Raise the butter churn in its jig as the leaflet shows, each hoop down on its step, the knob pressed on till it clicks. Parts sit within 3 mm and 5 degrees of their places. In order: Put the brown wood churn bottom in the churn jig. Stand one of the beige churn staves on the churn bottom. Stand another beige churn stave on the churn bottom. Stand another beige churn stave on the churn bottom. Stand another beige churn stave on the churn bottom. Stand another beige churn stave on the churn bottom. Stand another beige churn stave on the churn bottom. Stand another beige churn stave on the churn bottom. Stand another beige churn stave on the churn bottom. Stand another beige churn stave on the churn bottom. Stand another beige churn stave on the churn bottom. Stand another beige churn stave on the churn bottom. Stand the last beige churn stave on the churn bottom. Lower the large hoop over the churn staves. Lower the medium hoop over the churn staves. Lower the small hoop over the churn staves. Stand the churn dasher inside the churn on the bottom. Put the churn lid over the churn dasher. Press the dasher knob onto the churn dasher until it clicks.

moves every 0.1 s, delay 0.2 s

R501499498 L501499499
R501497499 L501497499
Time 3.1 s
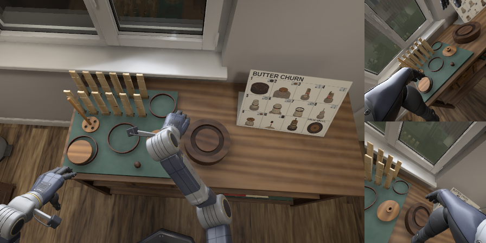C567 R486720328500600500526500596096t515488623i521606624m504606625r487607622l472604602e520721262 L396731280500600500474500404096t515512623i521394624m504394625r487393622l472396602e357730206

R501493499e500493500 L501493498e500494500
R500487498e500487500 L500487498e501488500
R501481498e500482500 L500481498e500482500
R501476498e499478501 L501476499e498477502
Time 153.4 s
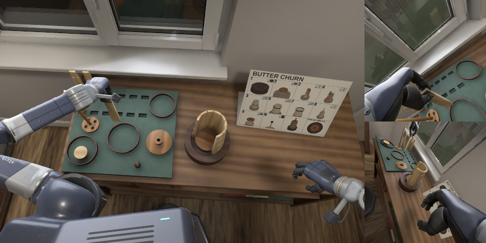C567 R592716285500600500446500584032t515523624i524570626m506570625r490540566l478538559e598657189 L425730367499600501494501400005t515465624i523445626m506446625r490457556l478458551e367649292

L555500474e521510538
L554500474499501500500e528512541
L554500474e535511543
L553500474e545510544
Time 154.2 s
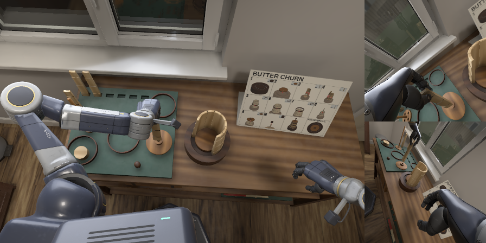C567 R592716285500600500446500584032t515523624i524570626m506570625r490540566l478538559e598657189 L473730344500600500493500400005t515465624i523445626m506446625r490457556l478458551e392657324

L554500474e568508519
L554499474e569500512
L553500474500501500500e566502505
L550501480e558506499
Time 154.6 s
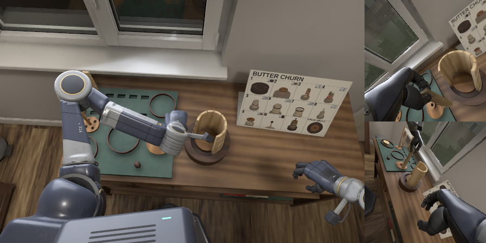C567 R592715285500600500446500584032t515523624i524570626m506570625r490540566l478538559e598657189 L497730334499600500494500400005t515465624i523445626m506446625r490457556l478458551e421662336

L545503488e548509495
L533504499500500499500e532507495
L521505508e515504497
R497499500 L508503508
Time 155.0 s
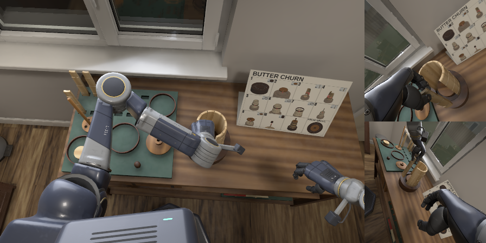C567 R592716285500600500446500584032t515523624i524570626m506570625r490540566l478538559e598657189 L518732326499600500493500400005t515465624i523445626m506446625r490457556l478458551e447664336

hold
L499498500
hold
Lt501478492
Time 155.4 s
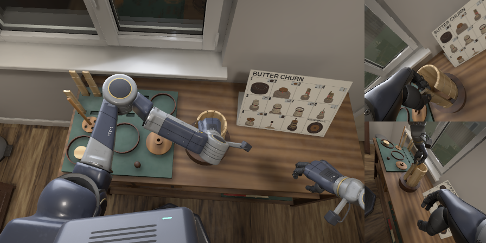C567 R592716285500600500446500584032t515523624i524570626m506570625r490540566l478538559e598657189 L522733329499600500493500400005t515465624i523445626m506446625r490457556l478458551e451665335

hold
hold
hold
hold
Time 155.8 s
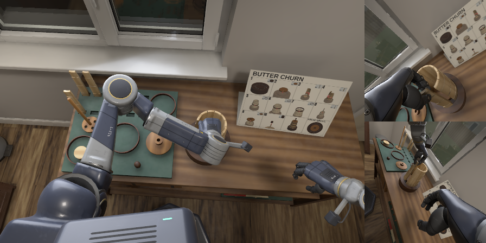C567 R592716285500600500446500584032t515523624i524570626m506570625r490540566l478538559e598657189 L523733329500600500493500400005t515465624i523445625m506446625r490457556l478458551e451665335

hold
L497499499
hold
L497500500
hold
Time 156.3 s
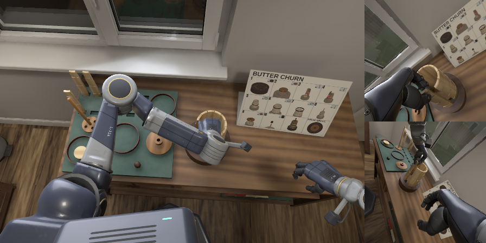C567 R592716285500600500446500584032t515523624i524570626m506570625r490540566l478538559e598657189 L522733329500600500493500400005t514465624i523445625m506446625r490457556l478458551e451665335

hold
L500503501500501499500
L501506504500501498500
L501508504501500498500
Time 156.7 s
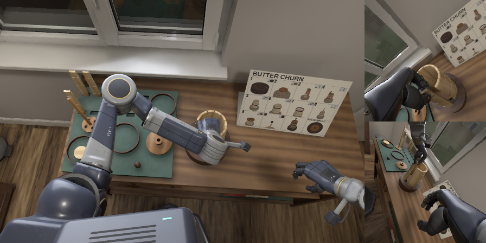C567 R592716285500600500446500584032t515523624i524570626m506570625r490540566l478538559e598657189 L522733329500600500493500400005t514465624i523445625m506446625r490457556l478458551e450665335

L501508503501499499500
L500507501501498499500
L500506500501497500500
L501506499501495500500
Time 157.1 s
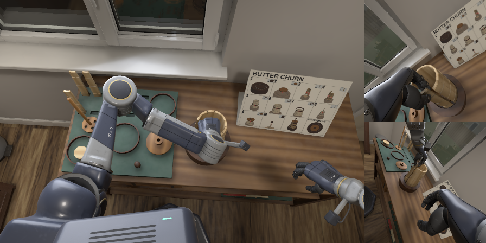C567 R592716285500600500446500584032t515523624i524570626m506570625r490540566l478538559e598657189 L523737331502600501494501400005t514465624i523445625m506446625r490457556l478458551e450668335

L502506498501494500500
L502506498500494500500
L501505498500494500500
L500504498500496500500
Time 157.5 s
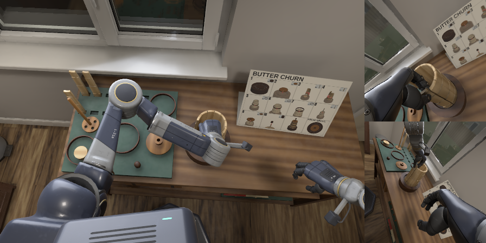C567 R592716285500600500446500584032t515523624i524570626m506570625r490540566l478538559e598657189 L524740331502600502500502400005t514465624i523445625m506446625r490457556l478458551e453670334

L499504499e504499499
L498503500e501498500
hold
hold
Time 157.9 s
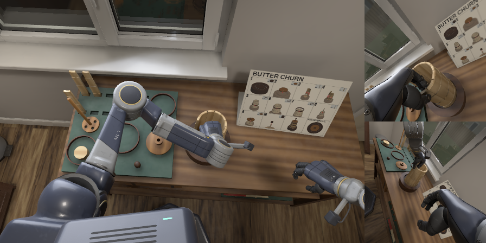C567 R592716285500600500446500584032t515523624i524570626m506570625r490540566l478538559e598657189 L525742331501600502505502400005t514465624i523445625m506446625r490457556l478458551e456672333

hold
L499499499t501489496i500506498m500505498
L499498499t500501500i500501500m500501500
Lt500502500i500498500m500499500
L499497499t500502500i500497500m500497500
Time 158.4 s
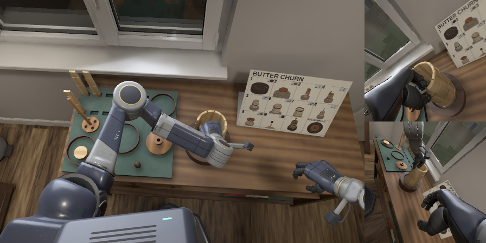C567 R592716285500600500446500584032t515523624i524570626m506570625r490540566l478538559e598657189 L525742331501600502505502400005t515466624i523445626m506446626r490457556l478458551e456671333

L499488499t500502500i500496500m500496500
L497478500t500507500i500491500m500490500r500501502l500501501
L490473504t500509500i500488500m500487500r500503503l500500503
L481474509t501507500r500502506l500501503e479484506
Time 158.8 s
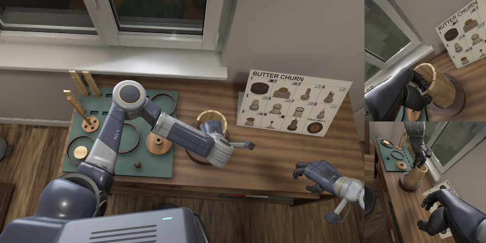C567 R592716285500600500446500584032t515523624i524570626m506570625r490540566l478538559e598657189 L525738331501600502505502400012t514469624i523442626m506442626r490457556l478458551e456671333

L466484518500501500500r500501504l501502506e461486508
L452495526r500500503e444490508
L444499530500501500500r500500502l500500503e438491503
L443498531500501500500r500500502l500500502e436490497
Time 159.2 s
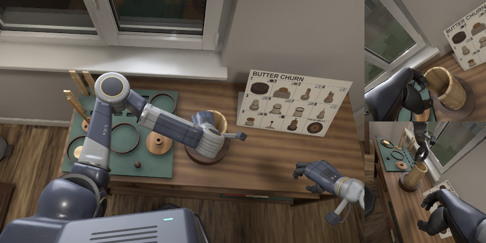C567 R592716285500600500446500584032t515523624i524570626m506570625r490540566l478538559e598657189 L514730337501600502504502400031t515477624i523431626m506430626r490460561l478460556e446664336

L444499531499501500500t500499500r500500502e435493491
L446500531499501500500r500500502e439493485
L446500531500501500500r500500502l501500501e444492480
L446500531500502501500r500500502e446493476
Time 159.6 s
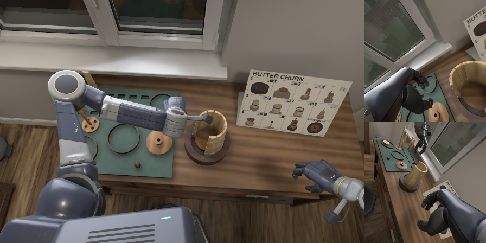C567 R592715285500600500446500584032t515523624i524570626m506570625r490540566l478538559e598657189 L490730350502600501503501400031t515477624i523431626m506430626r490460564l478461559e417661335

L446501532e453493474
L445502531500501500500e456495471
L445502530500501500500e462496471
L445503530500501500500e468497472
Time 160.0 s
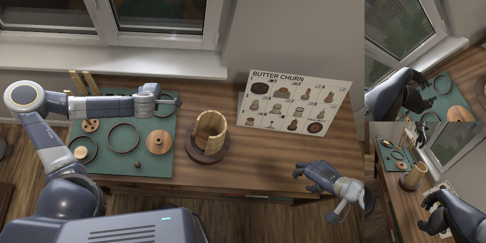C567 R592716285500600500446500584032t515523624i524570626m506570625r490540566l478538559e598657189 L467730365501600501500501400031t515476624i523431626m506430626r490460566l479461560e394657325

L445503530500501500500e474497474
L445503531e480499478
L445502531501501500500e484500481
L445502530500502500500e487500484
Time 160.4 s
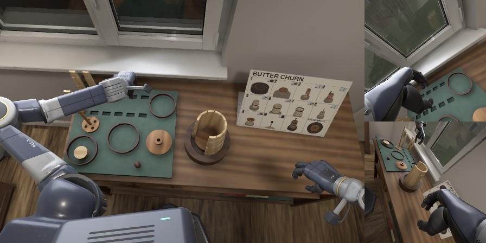C567 R592716285500600500446500584032t515523624i524570626m506570625r490540566l478538559e598657189 L443732378501600500499500400031t515476624i523431626m506430626r490460566l479461560e379656312

L445503530e490505488
L445503531501501501500e494510494
L445503531501501501500e497513498
L446503530500502501500
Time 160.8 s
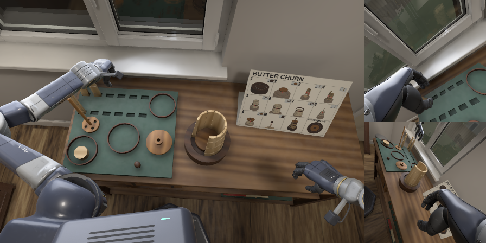C567 R592715285500600500446500584032t515523624i524570626m506570625r490540566l478538559e598657189 L419733392501600500497500400031t515476624i523431626m506430626r490460566l479461560e373656305

L448503529
L452504526
L465509518501501501500e507518510
L480512510
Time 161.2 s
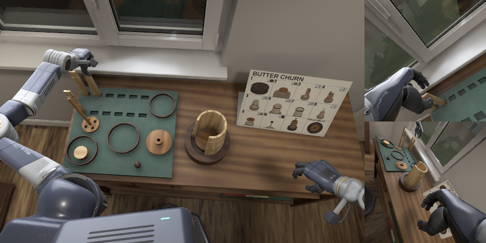C567 R592715285500600500446500584032t515523624i524570626m506570625r490540566l478538559e598657189 L396735406500600500495500400031t515476624i523431626m506430626r490460566l479461560e373665305

L491508504
hold
L500499499500500500500
hold
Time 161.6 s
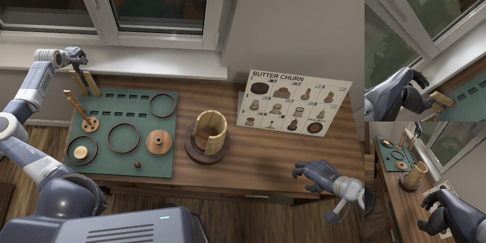C567 R591715285500600500446500584032t515523624i524570626m506570625r490540566l478538559e598657189 L388739410500600500494500400031t515476624i523431626m506430626r490460566l479461560e375671308

hold
hold
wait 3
L502498498
hold
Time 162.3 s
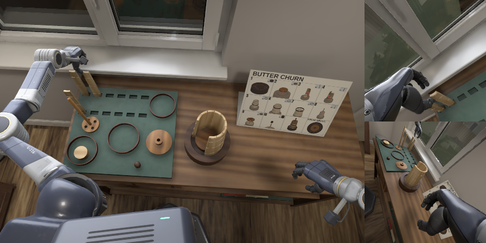C567 R591715285500600500446500584032t515523624i524570626m506570625r490540566l478538559e598657189 L388739410500600500494500400031t515476624i523431626m506430626r490460566l479461560e375671308

hold
hold
L500508500
L501518500
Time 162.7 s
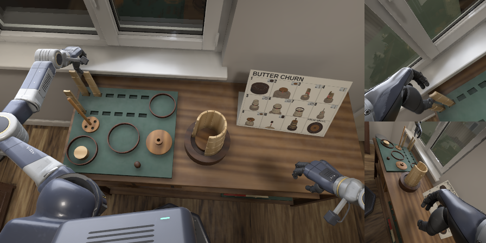C567 R592715285500600500446500584032t515523624i524570626m506570625r490540566l478538559e598657189 L389739410500600500494500400031t515476624i523431626m506430626r490460566l479461560e375671308

L502523500
L502523500
L501521500
L500516499
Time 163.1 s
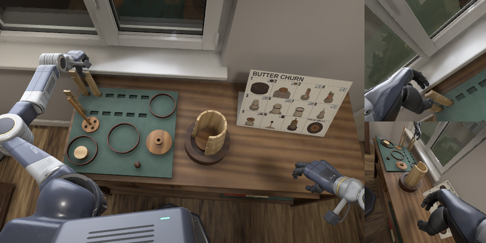C567 R591715285500600500446500584032t515523624i524570626m506570625r490540566l478538559e598657189 L389747410500600500494500400031t515476624i523431626m506430626r490460566l479461560e376675309

L500508499
hold
hold
hold
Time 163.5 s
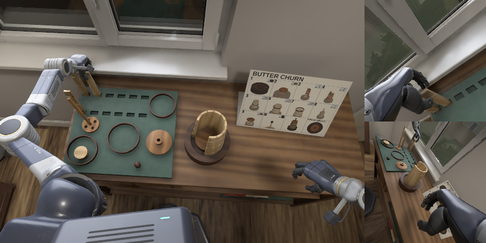C567 R591715285500600500446500584032t515523624i524570626m506570625r490540566l478538559e598657189 L389753411500600500494500400031t515476624i523431626m506430626r490460566l479461560e378680310

Lt500495500i500506500m500506500
hold
Lt500495500i500506500m500506500
Lt500495500i500506500m500507499
Li500506500m500506500
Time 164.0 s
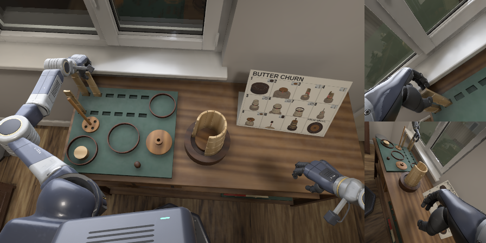C567 R591715285500600500446500584032t515523624i524570626m506570625r490540566l478538559e598657189 L389753411500600500494500400022t515472624i523436626m506435626r490460566l479461560e378680310

Lt500496500i500506500m500506500
Lt500495500i500507500m500505500
Li500506500m500506500
Li500504500m500506500
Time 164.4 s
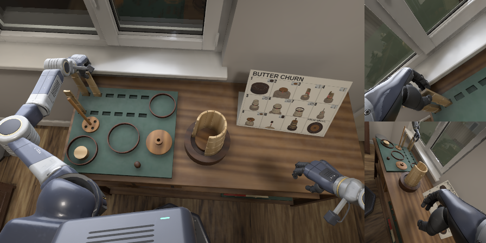C567 R591715285500600500446500584032t515523624i524570626m506570625r490540566l478538559e598657189 L389753411500600500494500400011t516468625i523442626m506442626r490460566l479461560e378680310

Lt500495499i500504499m500502499
Lt501486495i499507497m499505496r500500498l500500498
Lt502477491i498511495m499508494r500500497
Lt503475490i497512495m499510494l500500497
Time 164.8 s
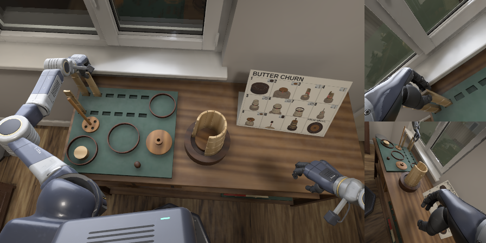C567 R592715285500600500446500584032t515523624i524570626m506570625r490540566l478538559e598657189 L389753411500600500494500400007t515467625i524445626m507445626r490460566l479461560e378680310

Lm499511495r500500497
Li496513495r500500497l501500498
Ll501499498
Lr500500497l501499498
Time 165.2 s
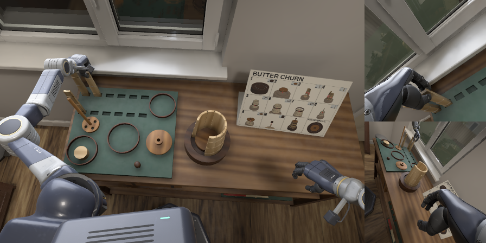C567 R591715285500600500446500584032t515523624i524570626m506570625r490540566l478538559e598657189 L389753411500600500494500400005t515465624i524446626m506445625r490460562l479460557e378680310

hold
Lr500500497l500500498
hold
Lr500499498l500500498
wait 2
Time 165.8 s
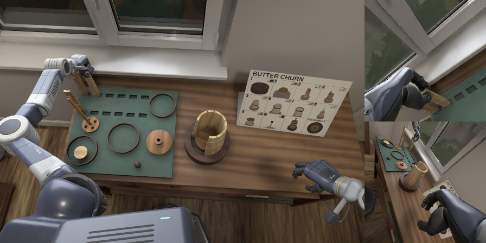C567 R591715285500600500446500584032t515523624i524570626m506570625r490540566l478538559e598657189 L389753411500600500494500400005t515465624i523445626m505446625r491460558l479460553e378680310

L500492498t502477491r499499499l500499499e499492501
L500483498
L499474498
L500467497r500499499l500499499
L504459495500501500500
